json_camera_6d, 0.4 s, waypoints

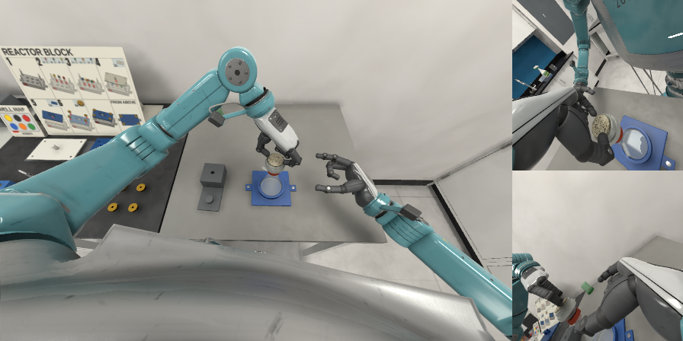R 169 2 447, -98 -16 10, 19 -84 50, 56, tips 15 -1 124, 15 96 125, 6 44 74. L 52 -27 442, 0 51 86, -87 -43 26, 23, tips 16 -20 107, 17 -72 108, 6 -45 63. Base. Head 11 59. Camera 538, 0 -51 -86
{"right": {"position": [0.169, 0.002, 0.447], "rotation": [-0.005, -0.511, -0.860, 0.189, -0.845, 0.501], "gripper": 0.056, "thumb": [0.015, -0.001, 0.124], "index": [0.015, 0.096, 0.125], "middle": [0.006, 0.044, 0.074]}, "left": {"position": [0.052, -0.027, 0.442], "rotation": [-0.498, 0.746, -0.442, -0.867, -0.427, 0.256], "gripper": 0.023, "thumb": [0.016, -0.020, 0.107], "index": [0.017, -0.072, 0.108], "middle": [0.006, -0.045, 0.063]}, "base": [0.000, 0.000, 0.000], "head": [0.185, 1.033]}

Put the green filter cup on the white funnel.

{"right": {"position": [0.127, -0.005, 0.452], "rotation": [-0.005, -0.511, -0.860, 0.189, -0.845, 0.501], "gripper": 0.050, "thumb": [0.015, 0.000, 0.124], "index": [0.015, 0.093, 0.125], "middle": [0.006, 0.044, 0.074]}, "left": {"position": [0.038, -0.066, 0.423], "rotation": [-0.403, 0.787, -0.468, -0.915, -0.346, 0.206], "gripper": 0.033, "thumb": [0.015, -0.014, 0.109], "index": [0.016, -0.079, 0.109], "middle": [0.006, -0.044, 0.073]}, "base": [0.000, 0.000, 0.000], "head": [0.185, 1.033]}
